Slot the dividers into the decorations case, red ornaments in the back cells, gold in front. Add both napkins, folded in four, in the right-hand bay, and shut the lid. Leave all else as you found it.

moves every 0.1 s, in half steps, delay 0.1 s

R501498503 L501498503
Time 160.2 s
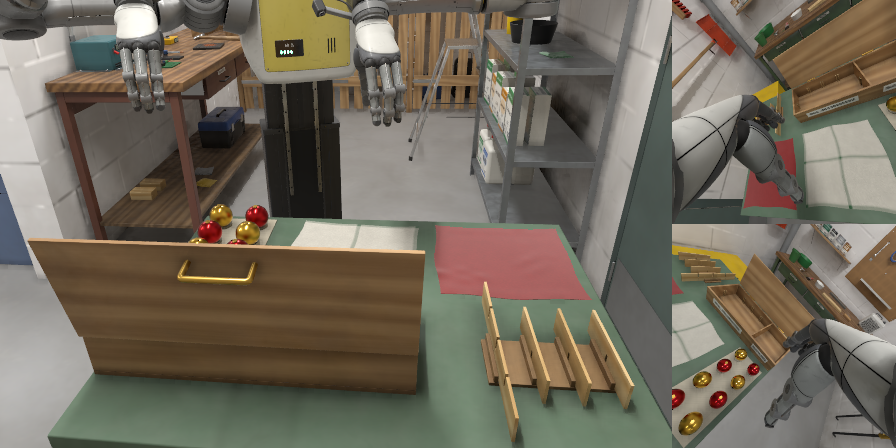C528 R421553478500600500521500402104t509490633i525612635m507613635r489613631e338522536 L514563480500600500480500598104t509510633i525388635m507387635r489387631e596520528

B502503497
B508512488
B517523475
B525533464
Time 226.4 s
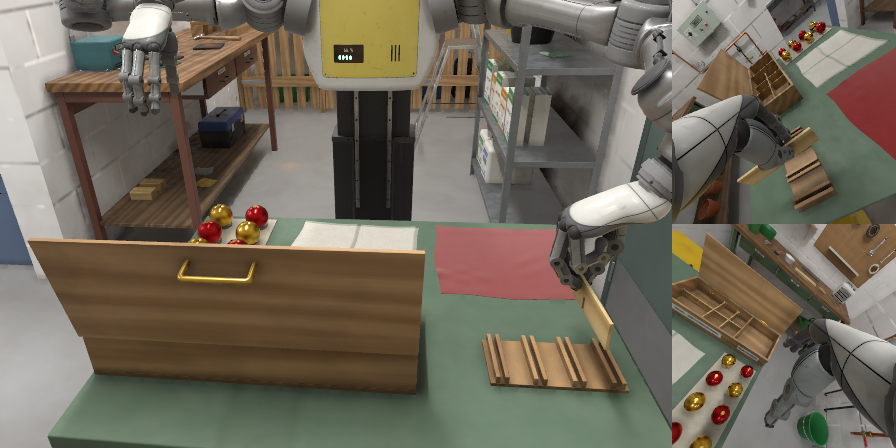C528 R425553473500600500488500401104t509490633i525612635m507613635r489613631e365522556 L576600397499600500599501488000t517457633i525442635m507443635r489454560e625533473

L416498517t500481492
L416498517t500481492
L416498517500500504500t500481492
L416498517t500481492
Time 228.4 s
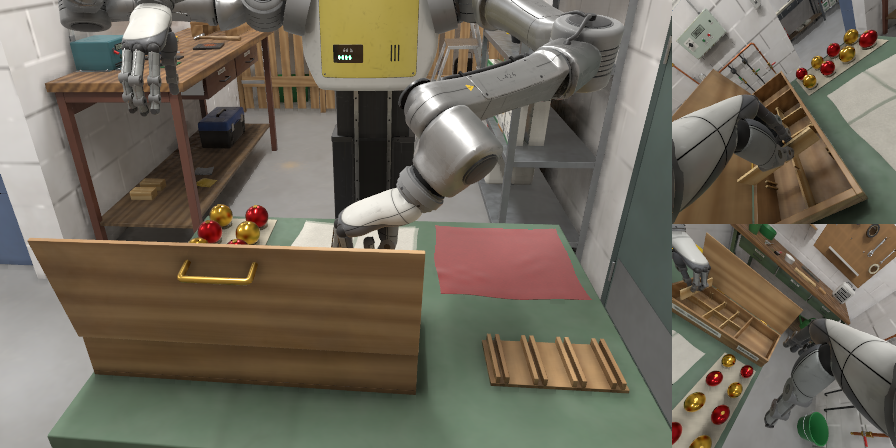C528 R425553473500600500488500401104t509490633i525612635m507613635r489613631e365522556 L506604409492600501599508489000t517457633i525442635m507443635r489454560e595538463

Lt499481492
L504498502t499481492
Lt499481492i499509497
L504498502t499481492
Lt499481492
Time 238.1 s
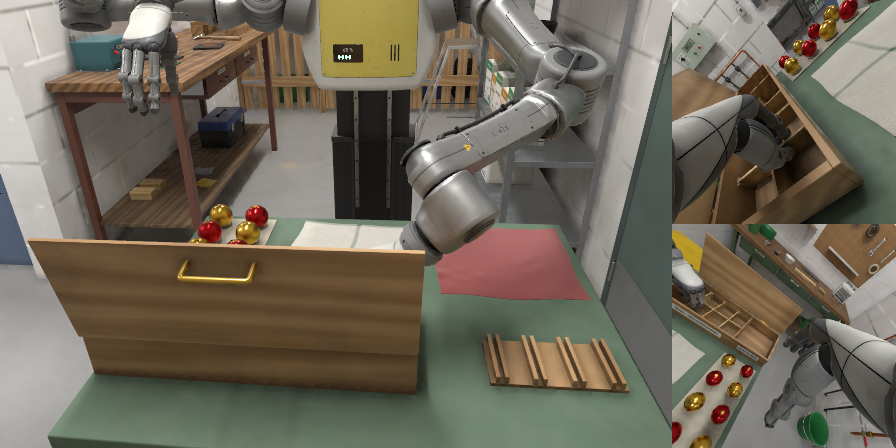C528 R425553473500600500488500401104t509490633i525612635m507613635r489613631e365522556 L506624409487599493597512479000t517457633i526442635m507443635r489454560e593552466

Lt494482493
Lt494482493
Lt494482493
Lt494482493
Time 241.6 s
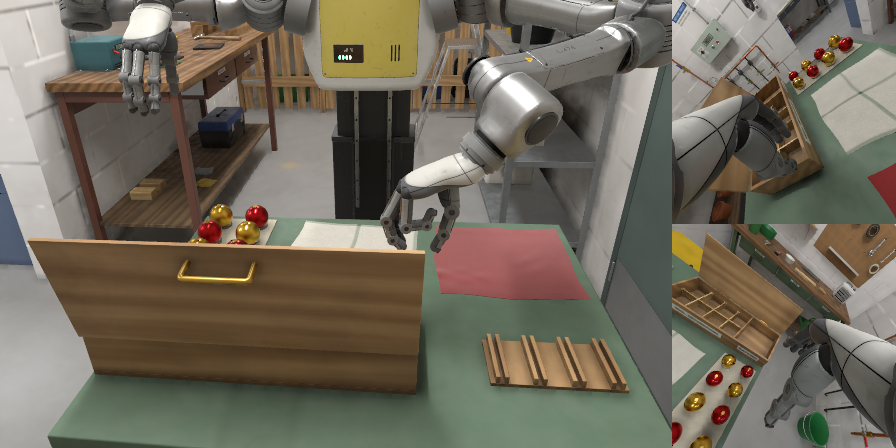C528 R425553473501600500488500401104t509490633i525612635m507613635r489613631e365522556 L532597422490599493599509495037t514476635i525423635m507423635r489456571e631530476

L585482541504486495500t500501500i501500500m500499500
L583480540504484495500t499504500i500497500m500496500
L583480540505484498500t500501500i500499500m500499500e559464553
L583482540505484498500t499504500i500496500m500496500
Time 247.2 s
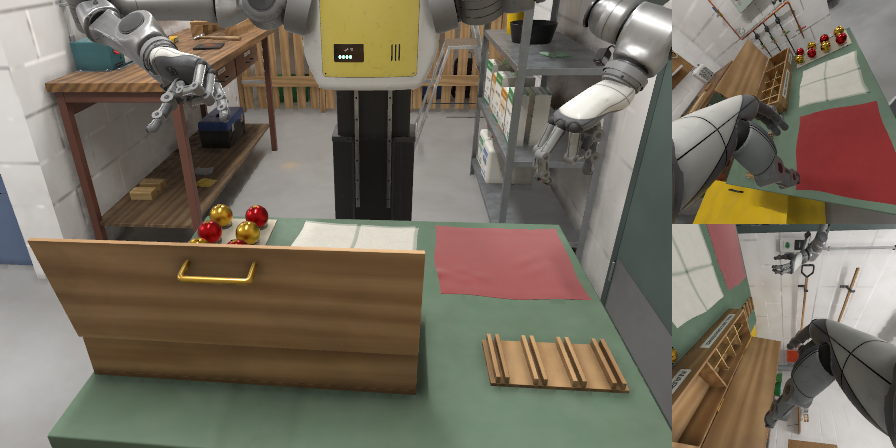C528 R437568458497569428593476473074t509490633i516612634m506547581r489544572e364524570 L592583450500600500594500535068t512491634i526407636m507407635r489456571e666504523

R473608574577548475500
R481590577569542480500
R487572574558534486500
R492556567547528489500
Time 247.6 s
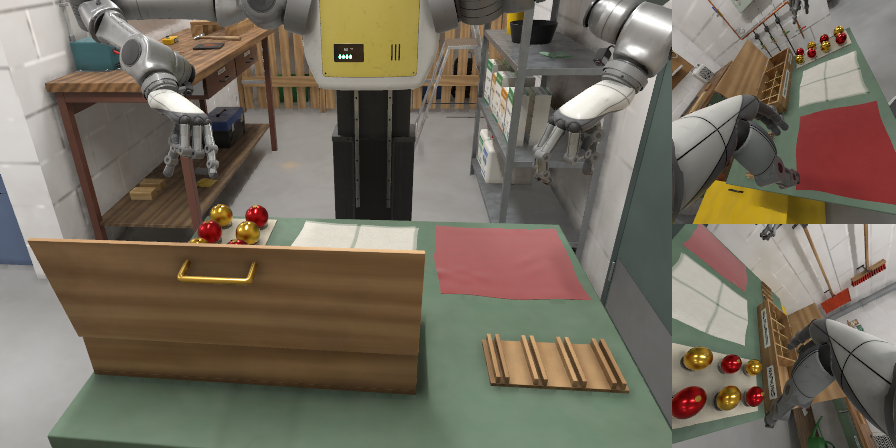C528 R431590474497597475574485434074t509490633i516612634m506547581r489544572e364522572 L592584450500600500594500535068t512491634i526407636m507407635r489456571e666504523

R495540556537522493500
R499524539527514495500
R500514522514508498500
R500504509
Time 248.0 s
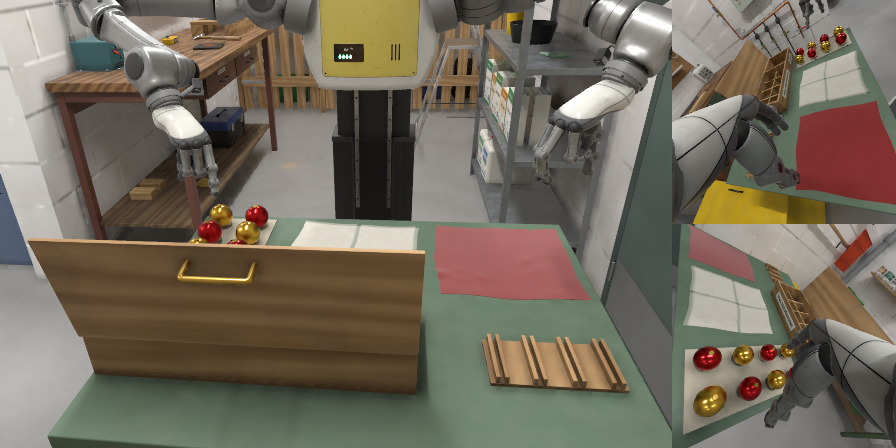C528 R431599485500600499563499422074t509490633i516612634m506547581r489544572e364521572 L592583450500600500594500535068t512491634i526407636m507407635r489456571e666505523

R500500504502500501500
hold
hold
hold
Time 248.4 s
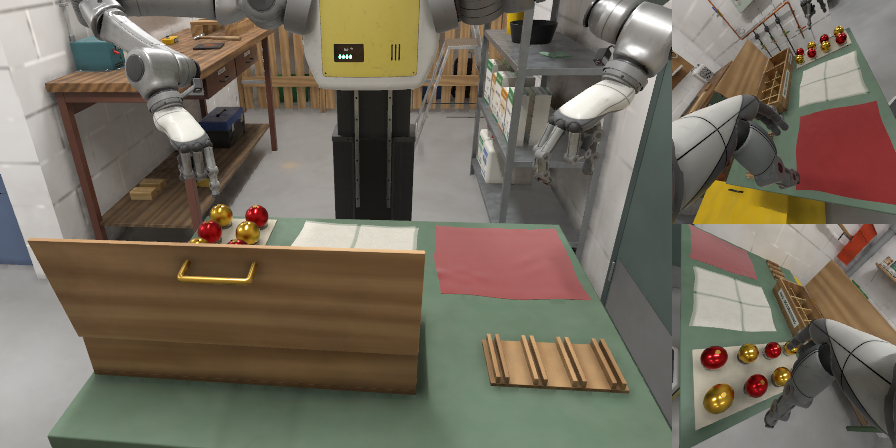C528 R431599486500600500563500422074t509490633i516612634m506547581r489544572e364521572 L592584450500600500594500535068t512491634i526407636m507407635r489456571e666505523

hold
R501496503
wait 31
R501508503t500503501i500497502
R501520503t500504501i500493502
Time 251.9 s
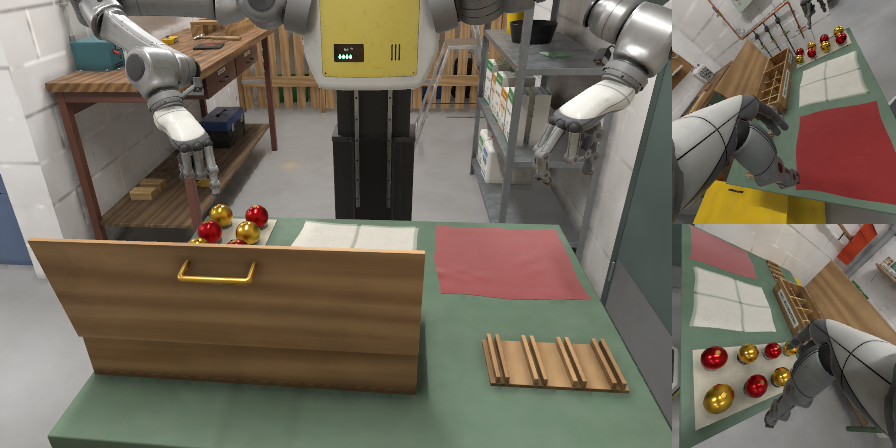C528 R431599486500600500563500422073t509490633i516612634m506547581r489544572e364521572 L592584450500600500594500535068t512491634i526407636m507407635r489456571e666504523

R501530503t501506500i500491501
R501536503t501506500i500492500
R501542503t501507500i500494499
R501544503t501508500i500493499
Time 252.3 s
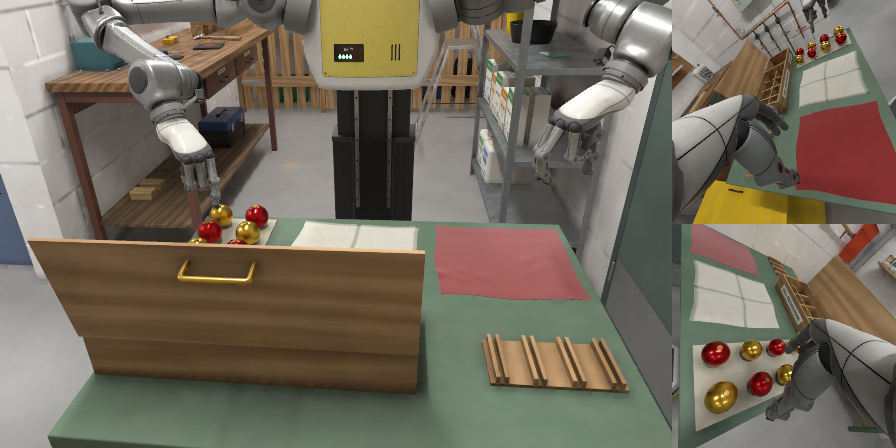C528 R431607486500600500563500422060t510498634i516601635m506547581r489544572e364528571 L592584450500600500594500535068t512491634i526407636m507407635r489456571e666505523

R501544503t502510500i500495500
R501546503498500499500t502511500i500495500
R501552503t501504500i500494500
R499556502t501504500
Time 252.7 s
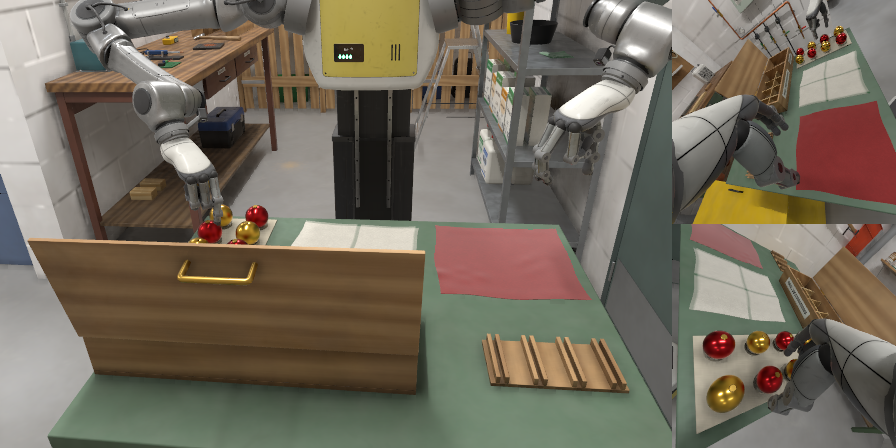C528 R431617486500600500563500422045t512509634i516594635m506547581r489544572e365538572 L592584450500600500594500535068t512491634i526407636m507407635r489456571e666504523

R501548503500500500500t500499500i500499500
R501532503t501512500i501490500m500500498r500500498
R501516503t500501500i500498500m500500499r500500499
Rt500502500
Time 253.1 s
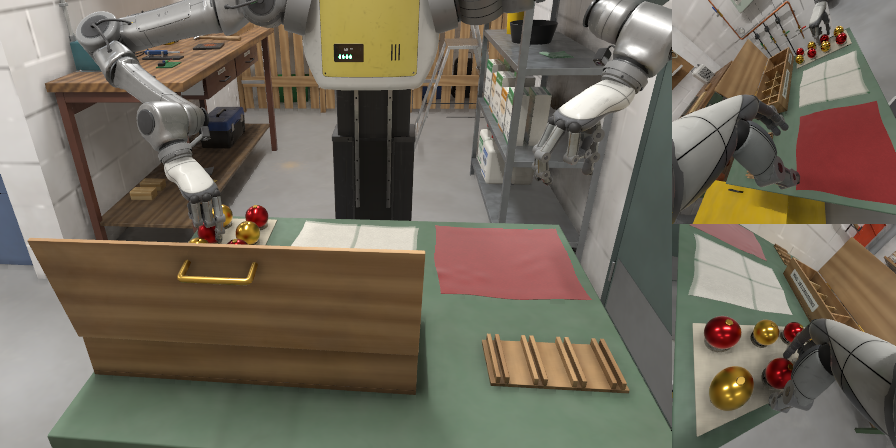C528 R431625486500600500563500422035t513515634i517585635m506547580r489544571e366544572 L592584450500600500594500535068t512491634i526407636m507407635r489456571e666504523

Rr500500501
hold
Rt500499500i500498500
Rt500502500i500495500
Rt501504500
Rt501503500i500495500
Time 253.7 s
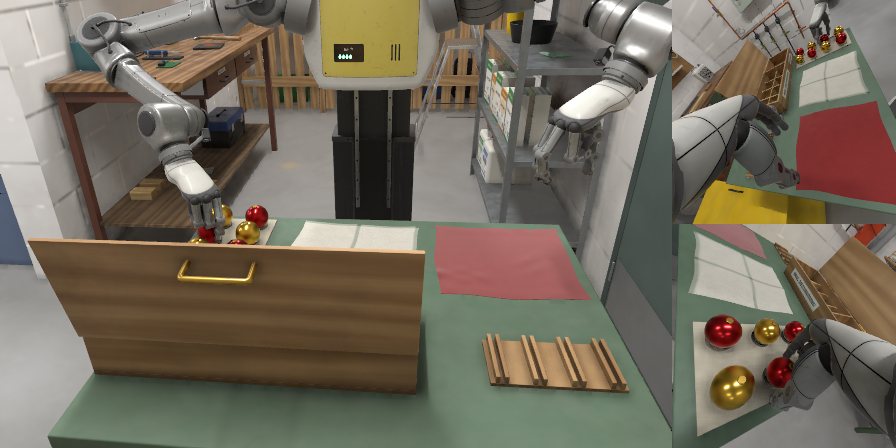C528 R432625486500600500563500422037t512513634i516585635m506547580r489544571e366545572 L592584450500600500594500535068t512491634i526407636m507407635r489456571e666505523

Ri500495500
Rt500502500i500495500
Ri500495500
Rt501503500i500495500
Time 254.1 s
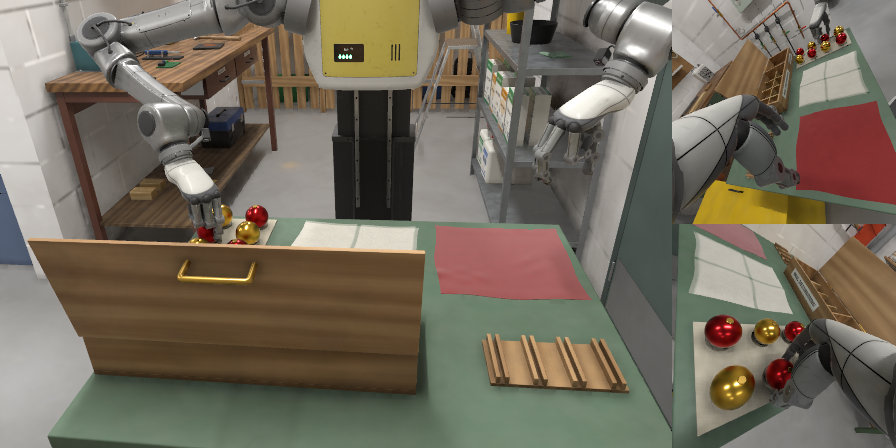C528 R432625486500600500563500422032t513516634i516581635m507547580r489544571e366545572 L592584450500600500594500535068t512491634i526407636m507407635r489456571e666505523

Rt500499500i500499500
Rt500504499i500496499r500500499
Rt501509499i501492498m500500497r500500497
Rt501512499i501489498
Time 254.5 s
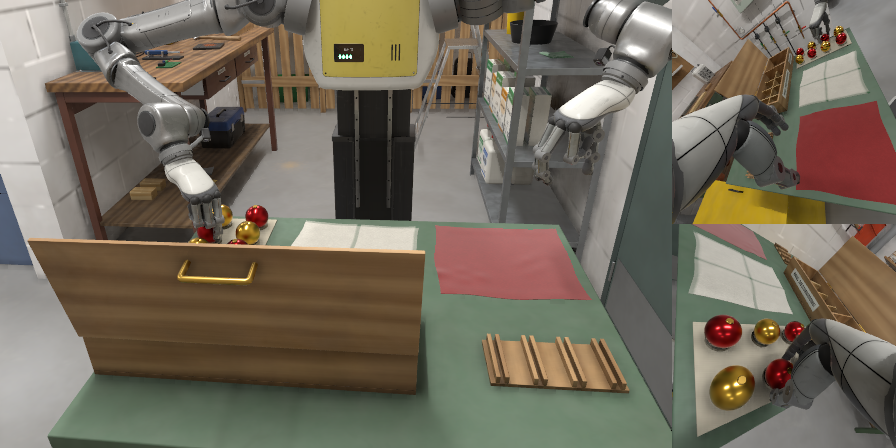C528 R432625486500600500563500422030t513517634i516578635m507547579r489544570e366545572 L592584450500600500594500535068t512491634i526407636m507407635r489456571e666505523

Rt500511499m500500497r500500497
R499494502t501512498i501489498m500500497r500500497
R499478502t501512498m500500497r500500497
R502456501t501512498m500500497r500500497
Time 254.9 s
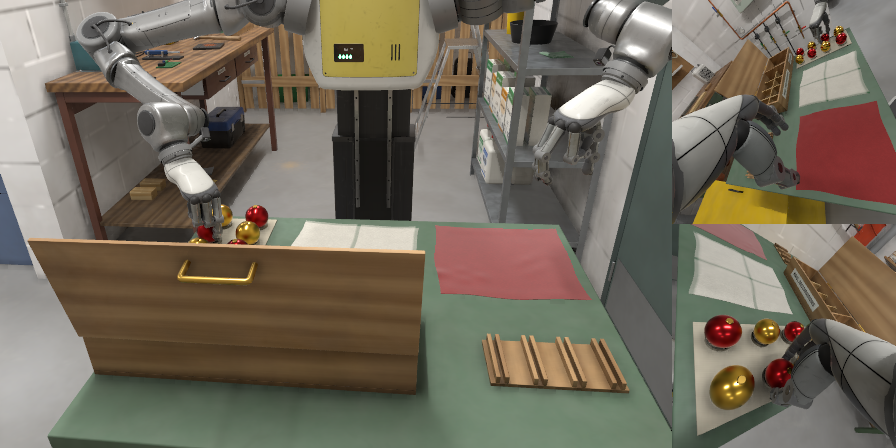C528 R431624486500600500563500422029t513518634i517578635m507547575r489544566e366543572 L592584450500600500594500535068t512491634i526407636m507407635r489456571e666505523

R501432503t501511499m500500497r500501497
R502416501t500511499m500500497r500501497
R507416495t500511499m500500497r500501497
R516428485t501512498m500500497r500501497
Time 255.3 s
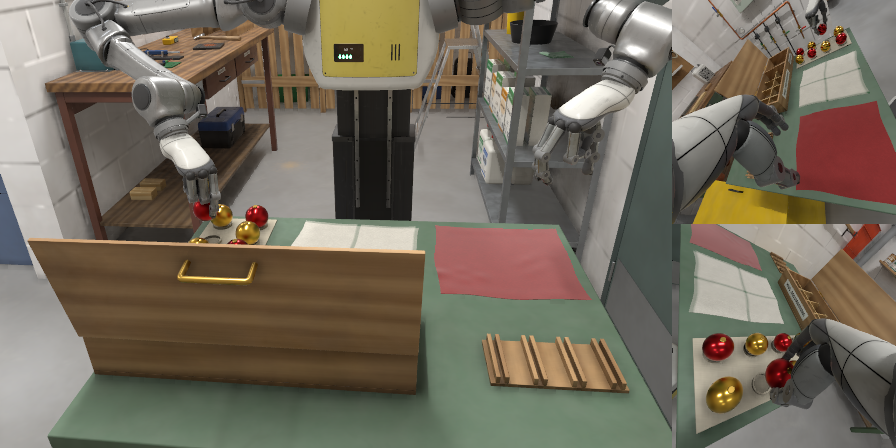C528 R432608486500600500563500422029t513518634i517578635m507548571r489545563e364530571 L592583450500600500594500535068t512491634i526407636m507407635r489456571e666504523

R529450467499502497500t501512498m500500497
R544472450t500512498m500501498r500501498
R554488439497504496500t500511498m500501498r500501499
R560494436t500511498
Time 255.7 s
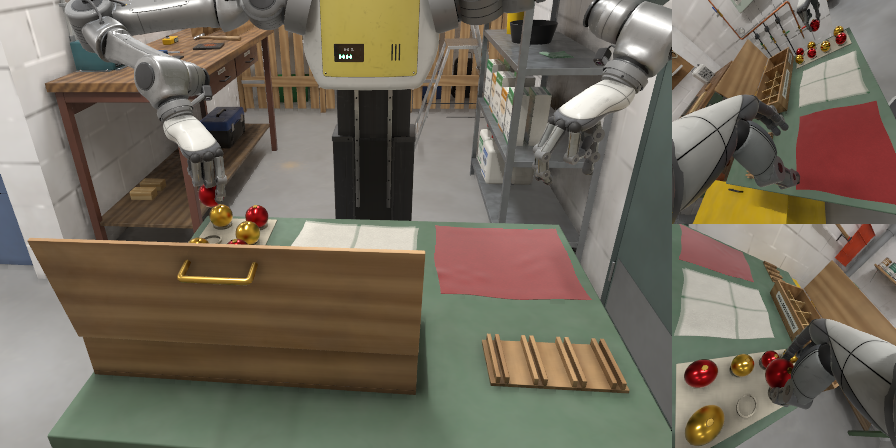C528 R439601478501600499562498421029t513518634i517578635m507548568r489546560e365533565 L592583450500600500594500535068t512491634i526407636m507407635r489456571e666505523

R561498434496504498500t500511498
R562496432495504497500t500512499
R563496435495504497500t500512499
R561496434495504497500t500512499
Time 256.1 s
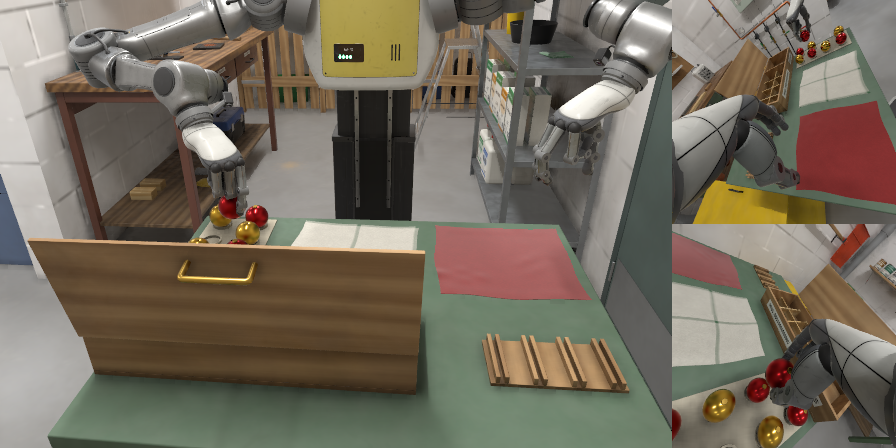C528 R453601462503600497559496420029t513518634i517578635m507549567r489546560e372552545 L592584450500600500594500535068t512491634i526407636m507407635r489456571e666504523

R561496434495504496500t500512498
R561496434495504496500t500511498
R561496434495504497500t500511498
R558496435495504497500t500511498
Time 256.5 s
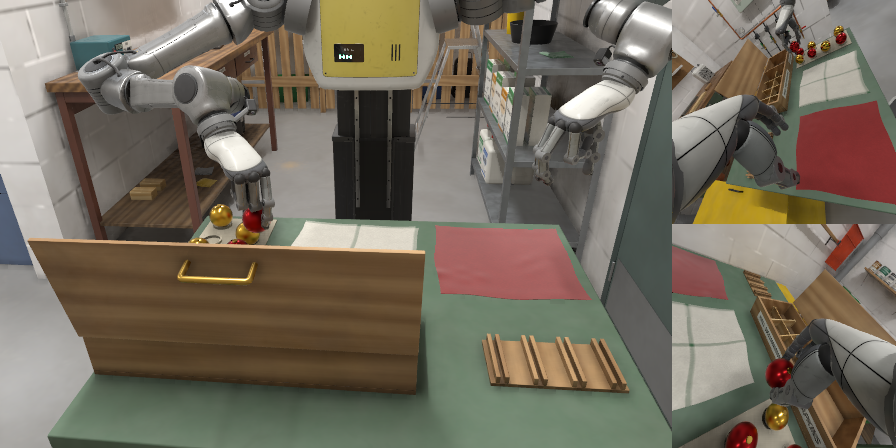C528 R466600447506600495557492418029t513518634i517578635m507549567r489546560e382561529 L592584450500600500594500535068t512491634i526407636m507407635r489456571e666504524

R560498436495504497500t500512498
R558496435495504497500t500512498
R559496433495504497500t500511499
R559498433495504497500t500511499
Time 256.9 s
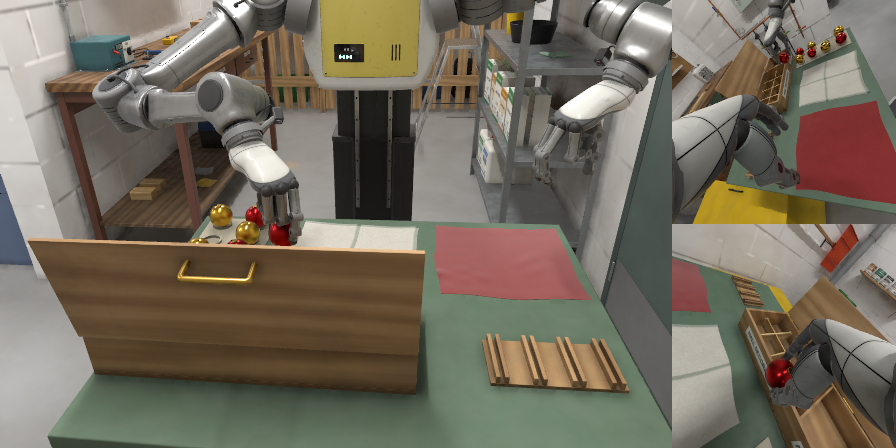C528 R479600432507599492555490417029t513518634i517578635m507549567r489546560e395566515 L592584450500600500594500535068t512491634i526407636m507407635r489456571e666504524

R558498435495504496500t500511499
R558496435495504496500t500512498
R558496435495504497500t500512498
R558498435495504497500t500512498
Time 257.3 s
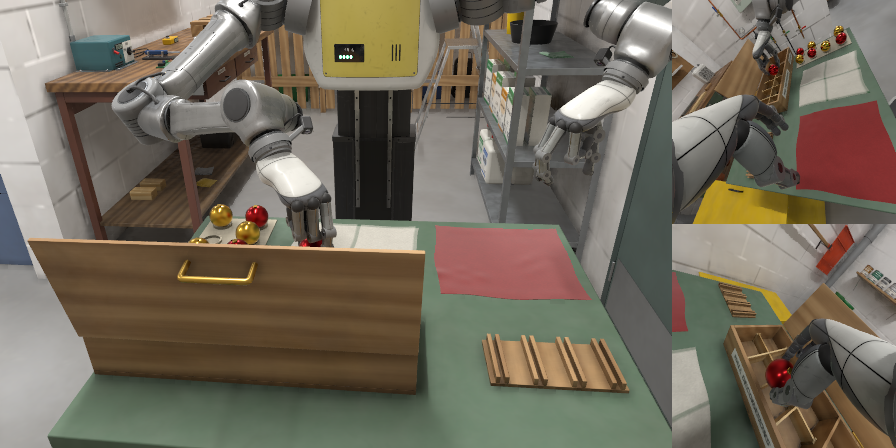C528 R492600418509599491552487416029t513518634i517578635m507549567r489547560e409568503 L592584450500600500594500535068t512491634i526407636m507407635r489456571e666504524

R557498432495504497500t500511498
R557496432493504497500t500511498
R556496434493504497500t500511498
R555502437495504496500t500512499
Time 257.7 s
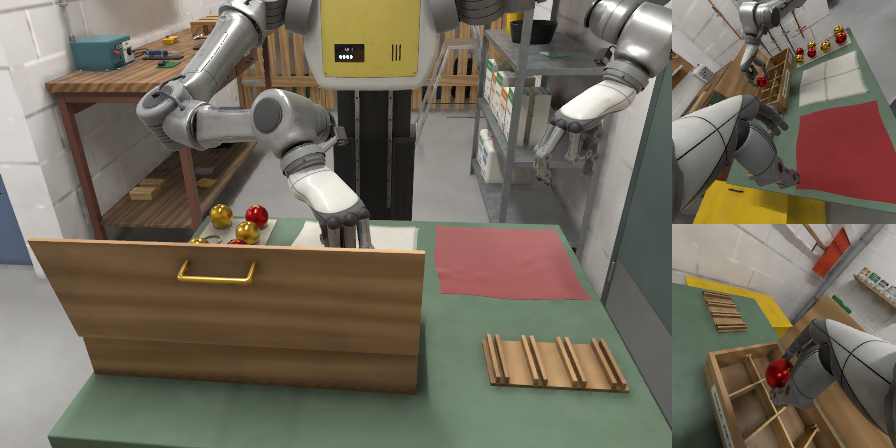C528 R505599403511599488550484415029t513518634i517578635m507549567r489547560e424567493 L592584450500600500594500535068t512491634i526407636m507407635r489456571e666504524

R545522444495504497500t500512499
R532540451t500512499
R517546466496502498500t500511498
R509538478t500511498
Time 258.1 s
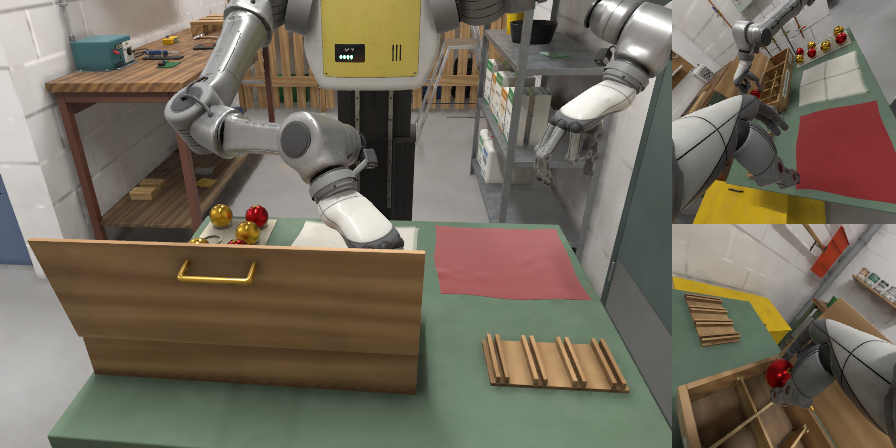C528 R513606393512598487549483414029t513518634i517578635m507549567r489547560e437568489 L592584450500600500594500535068t512491634i526407636m507407635r489456571e666504524

R500522491t500511498
Rt500512498
Rt500512498
Rt500511498
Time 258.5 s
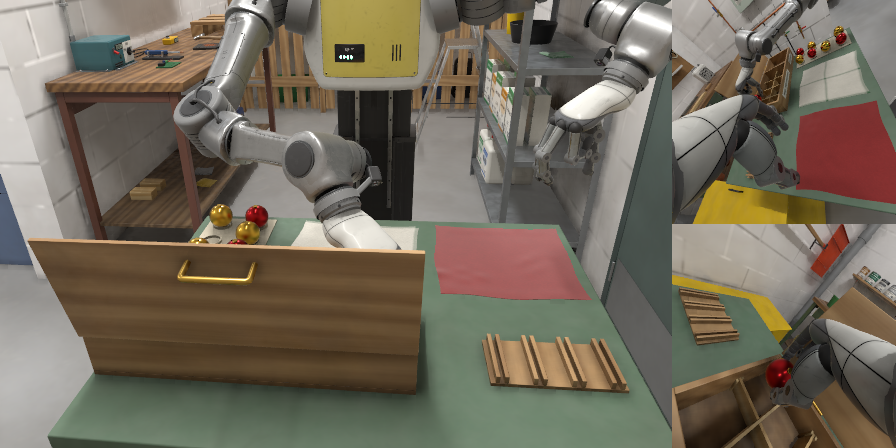C528 R514609391512598486548482414029t513518634i517578635m507549567r489547560e439569489 L592584450500600500594501535068t512491634i526407636m507407635r489456571e666504524

Rt500511498
Rt500511499
Rt500512499
R496498503t500512499
Rt500512498
R496498503t500511498
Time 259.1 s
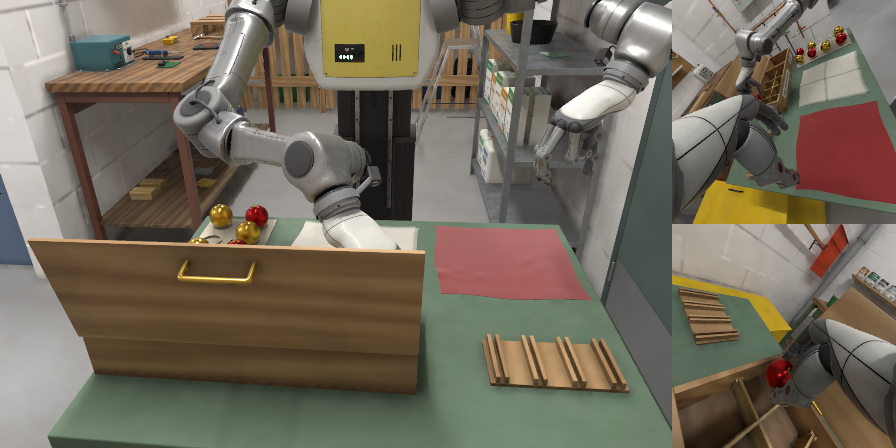C528 R513609391512598486548481414029t513518634i517578635m507549567r489547560e439569489 L592584450500600500594501535068t512491634i526407636m507407635r489456571e666504524

Rt500511498
Rt500511498
R498500504t500512498
R498504504t500512498
R499510502t500511499
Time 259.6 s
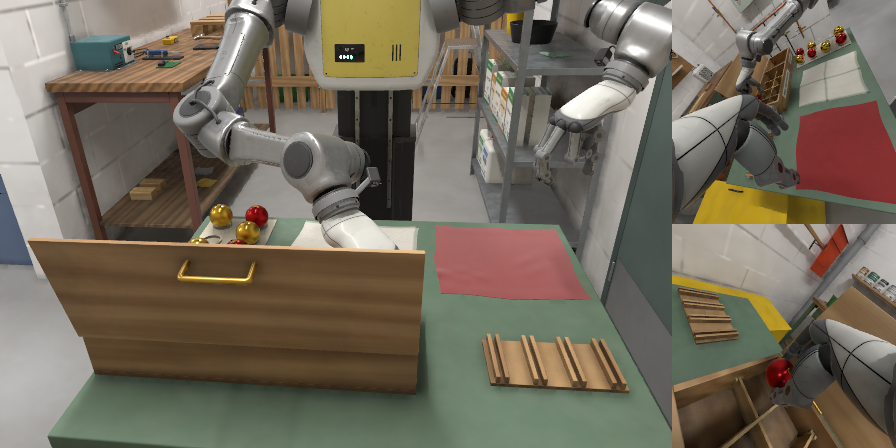C528 R513610391512598485548481414029t513518634i517578635m507549567r489547560e439570489 L592584450500600500594501535068t512491634i526407636m507407635r489456571e666504524

R499516502t500511499
R498520504t500511499
R498520504t500512498
R498518504t500512498
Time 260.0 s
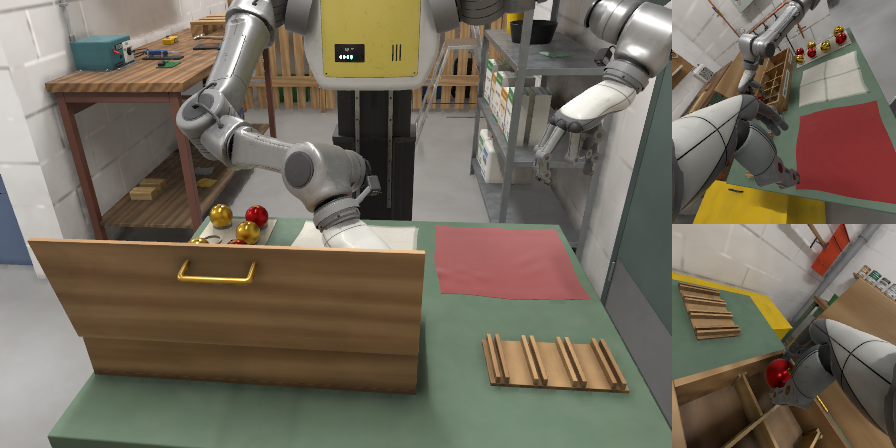C528 R513614391512598486548482414029t513518634i517578635m507549567r489547560e440571490 L592584450500600500594501535068t512491634i526407636m507407635r489456571e666504524

R498518504t500512498
R496520503t500511498
R499520502t500511498
R499520502t500511498
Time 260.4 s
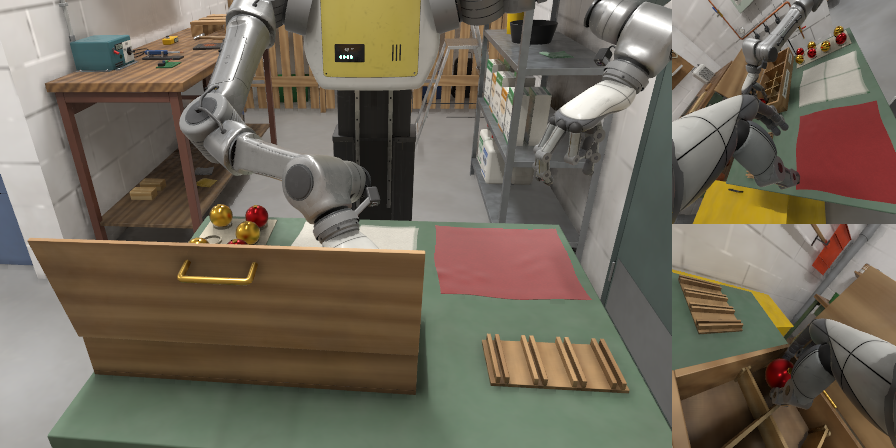C528 R513618391512598486548482414029t513518634i517578635m507549567r489547560e441573491 L592584450500600500594501535068t512491634i526407636m507407635r489456571e666504524

R498520504t500512499
R496516503t500512499
R498512504t500511499
Rt500512498
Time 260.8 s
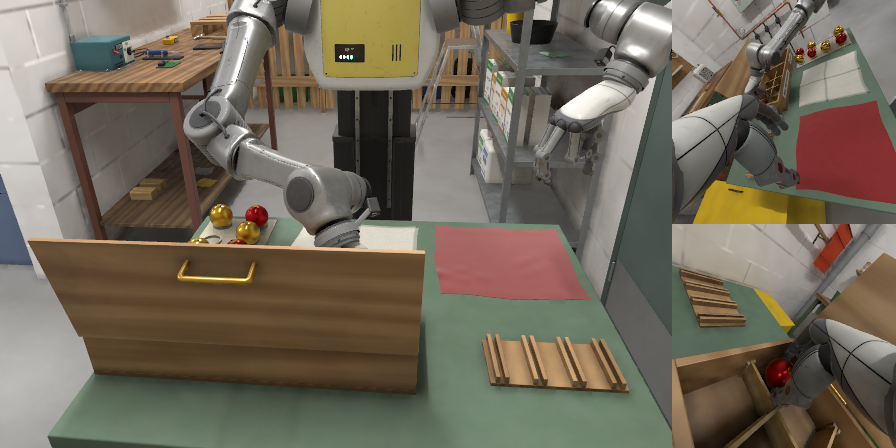C528 R513622391512598486548481414029t513518634i517578635m507549567r489547560e442575491 L592584450500600500594501535068t512491634i526407636m507407635r489456571e666504524

R498502504t500511498
Rt500511498
Rt500511498
Rt499511498
Rt500505499i501494499
R497498501t500500501i500499500
Rt500499500i500501500
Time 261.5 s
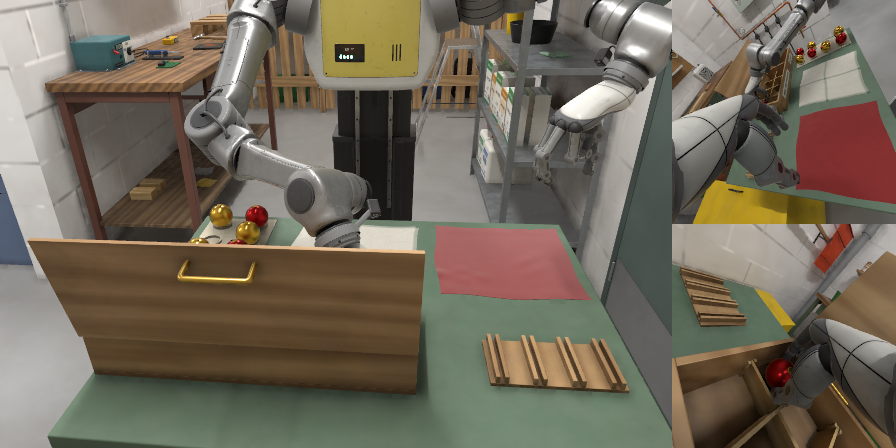C528 R513622391512598486548482414030t513518634i517579635m507549567r489547560e443574491 L592584450500600500594501535068t512491634i526407636m507407635r489456571e666504524

Rt500499500
Ri500501500
Rt500498500i500501500
Rt500497500i500502500
hold
Rt500496500
R496498503i500502500
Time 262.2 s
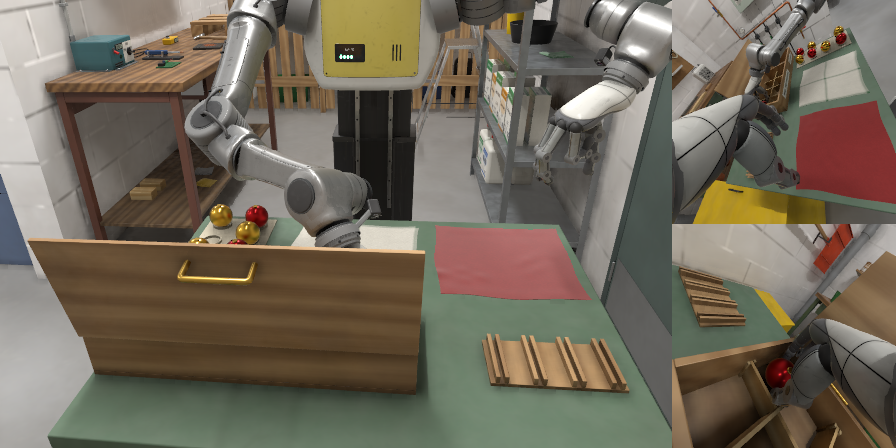C528 R513622391512598486548482414031t513518634i517580635m507549567r489547560e443575491 L592584450500600500594501535068t512491634i526407636m507407635r489456571e666504524

R496494503t499495500
R496492503i499503500
R496490503
hold
R496494503t499496500
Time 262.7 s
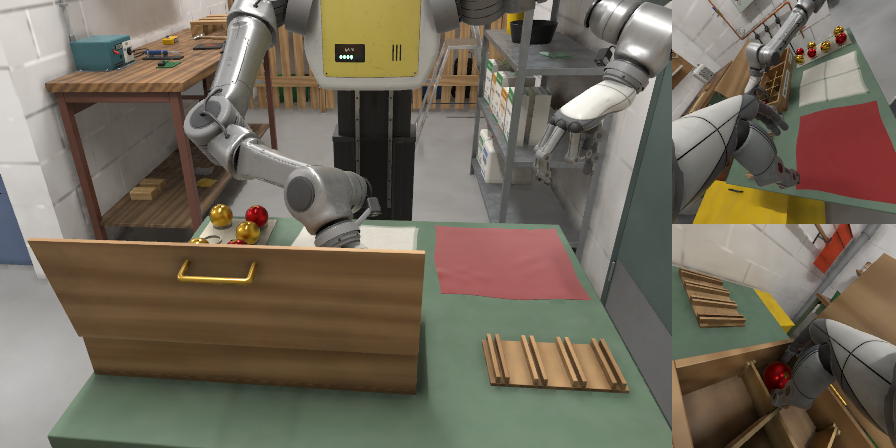C528 R513621391512598486548482414033t513515634i517581635m507549567r489547560e442574491 L592584450500600500594501535068t512491634i526407636m507407635r489456571e666504524

Rt500496499
hold
hold
R496474503t501503501i500501500m500499513r500497511e495484491
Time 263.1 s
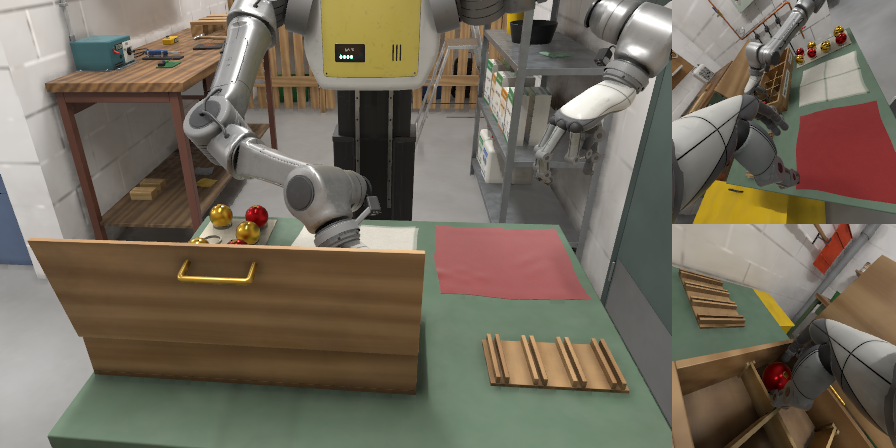C528 R513621391512598486548482414033t513515633i516581635m507549567r489547560e442574491 L592584450500600500594501535068t512491634i526407636m507407635r489456571e666504524

R496450503t500503501i500498500e487474485
R496426509t501509500i501493499m500499508r500498507
R494416517t500508499m500500497r500501498
R483428536501494503500t500501500i500503500m500500501r500500501
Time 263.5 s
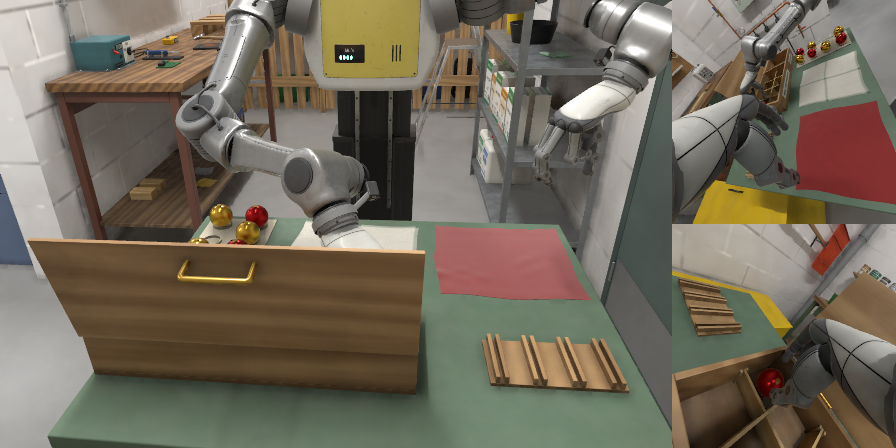C528 R513613392512598485548481414029t513519634i517579635m507547579r489543570e439571490 L592584450500600500594501535068t512491634i526407636m507407635r489456571e666505524

R470454559501490503500t499497501i499507501
R459478576503486504500
R454492582504482502500
R452500586505480504500t500498500i500501500r500500501
